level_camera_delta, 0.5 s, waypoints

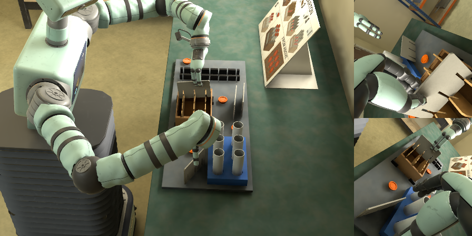R 39 973 912, 0 100 0, 7 0 100, 81, tips 13 -10 103, 18 89 104, 3 90 105. L 55 1005 1244, 13 99 -8, 13 6 99, 0, tips 13 -32 105, 20 -44 105, 5 -43 105. Base. Camera 1146, -1 68 73, 100 2 0

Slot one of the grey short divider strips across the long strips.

R500500500t500500500i500500500m500500500 L499512500500500505500t501491497i499505498m500505497 B500500500
